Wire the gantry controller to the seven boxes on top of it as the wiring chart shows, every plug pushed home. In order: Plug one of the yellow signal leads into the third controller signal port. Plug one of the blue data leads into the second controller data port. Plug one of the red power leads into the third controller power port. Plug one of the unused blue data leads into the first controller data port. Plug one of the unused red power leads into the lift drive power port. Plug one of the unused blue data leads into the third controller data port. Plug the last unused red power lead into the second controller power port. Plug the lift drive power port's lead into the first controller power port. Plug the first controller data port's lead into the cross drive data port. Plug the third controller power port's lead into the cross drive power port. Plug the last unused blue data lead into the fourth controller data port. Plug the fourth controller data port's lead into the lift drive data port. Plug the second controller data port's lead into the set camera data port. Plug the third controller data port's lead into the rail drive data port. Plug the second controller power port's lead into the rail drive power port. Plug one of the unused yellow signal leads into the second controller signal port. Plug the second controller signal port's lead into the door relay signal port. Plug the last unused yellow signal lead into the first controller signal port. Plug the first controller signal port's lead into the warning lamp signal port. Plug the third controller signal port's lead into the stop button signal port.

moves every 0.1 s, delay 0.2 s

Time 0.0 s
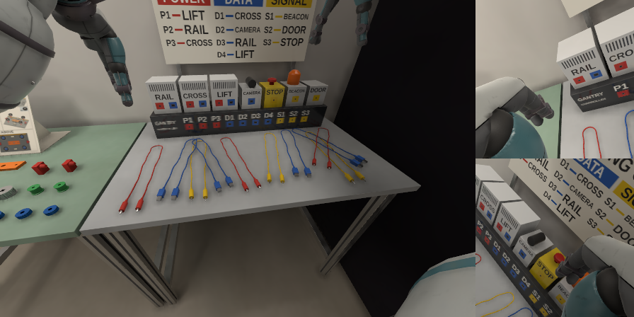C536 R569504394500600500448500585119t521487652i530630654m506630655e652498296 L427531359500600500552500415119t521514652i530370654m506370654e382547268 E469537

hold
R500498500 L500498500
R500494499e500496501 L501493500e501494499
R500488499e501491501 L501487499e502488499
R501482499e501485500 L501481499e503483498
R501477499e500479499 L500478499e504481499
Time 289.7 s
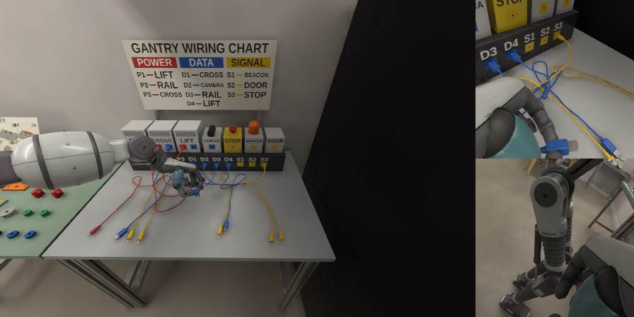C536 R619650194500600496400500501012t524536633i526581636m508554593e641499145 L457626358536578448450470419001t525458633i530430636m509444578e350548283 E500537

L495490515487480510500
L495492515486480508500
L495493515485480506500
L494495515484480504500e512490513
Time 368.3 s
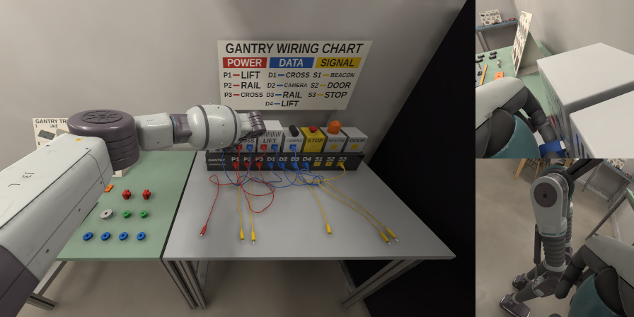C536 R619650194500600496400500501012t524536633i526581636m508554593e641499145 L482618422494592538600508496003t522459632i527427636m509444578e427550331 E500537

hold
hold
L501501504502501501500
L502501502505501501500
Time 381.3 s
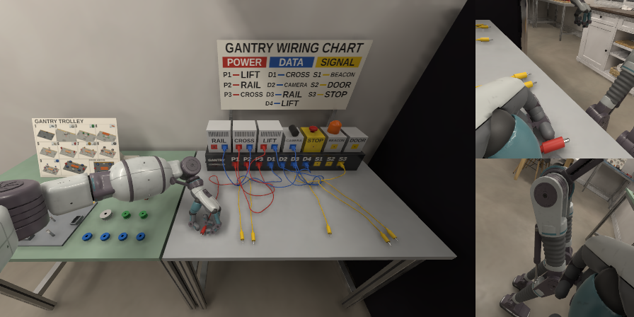C536 R619650193500600496400500501012t524536633i526581636m508554593e641499145 L467653334483580443404500528008t525463633i526422635m509446593e375578302 E500537

Li501504500
Lt498498500i500504500
Lt499497500i500504500
Lt499496500i500504500
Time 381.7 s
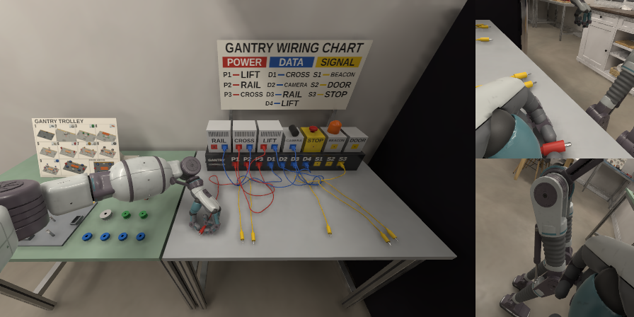C536 R619650193500600496400500501012t524536633i526581636m508554593e641499145 L467653334483580443404500528004t525461633i527427635m509446593e375578302 E500537

L500502500t499498499i500502499
Lt500490496i502509495m500500497
Lt501484492i503515491m500501496
Lt501482492i503517491
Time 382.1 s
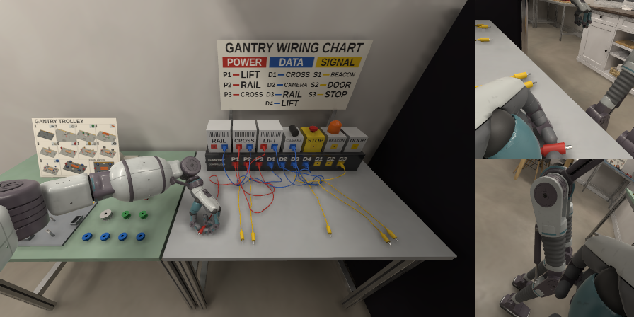C536 R619650193500600496400500501012t524536633i526581636m508554593e641499145 L467653334483580443404500528001t525459633i527429635m509446593e375578302 E500537

L500501500m500500496
Li503516491m500500496
Lm500500496
L500500500t501482491m500500496
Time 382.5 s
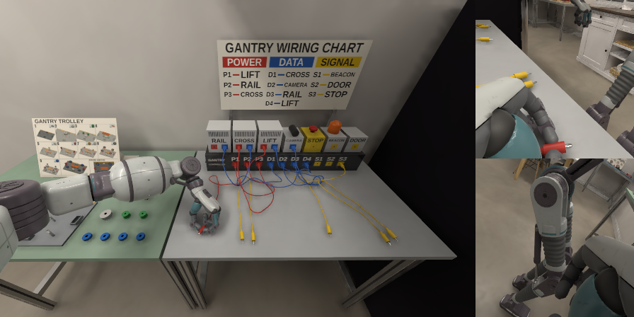C536 R619650193500600496400500501012t524536633i526581636m508554593e641499145 L467653334483580443404500528000t526458633i530431634m509446588e375578302 E500537

L500497500
L500493500m500500496
L500488500t502486493i502512493m500500496
L499485500499499500500t501490496i501509496
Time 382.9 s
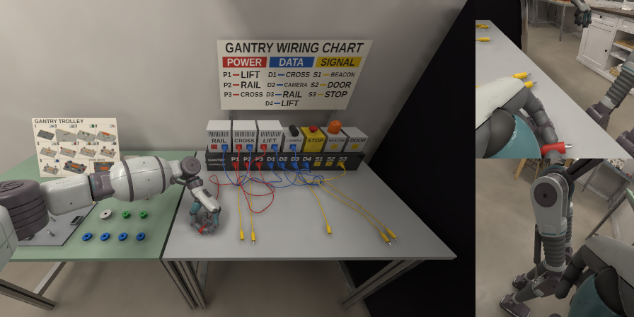C536 R619650193500600496400500501012t524536633i526581636m508554593e641499145 L467652334483580443404500528000t524458633i528431634m509446583e375578302 E500537

L499484502499496500500t501492497i500506497m500499497
L499484505500490500500m500498498
L498477509500483500500i500507496e480488486
L497471512500476500500t501491496i501508496m500499500e473484481
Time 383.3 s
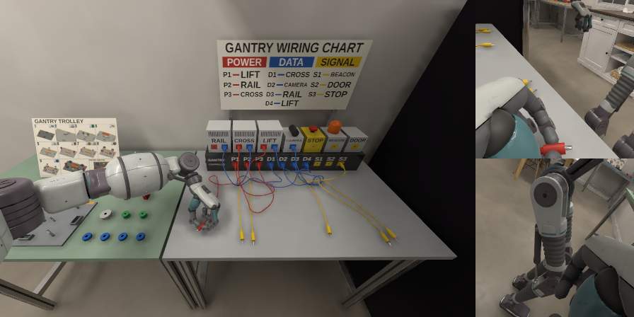C536 R619650193500600496400500501012t524536633i526581636m508554593e640499145 L466647334485580442403500525000t524458633i528431635m509446579e373576301 E500537

L497472515501472500500e471484477
L498478514501471500500t502489495i502510495e471487474
L498482516501471500500t502487494i502512494e473487474
L497486517502471501500t502486493i503513493
